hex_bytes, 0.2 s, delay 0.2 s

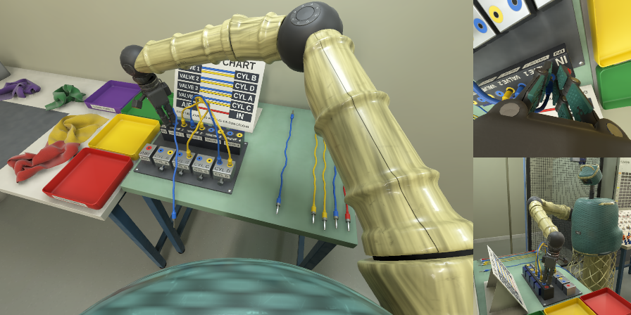R -255 521 646, 15 98 11, -57 0 82, 13. Camera 1454, 0 76 66, 100 0 0

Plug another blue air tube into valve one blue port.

80A800832800800800FFF
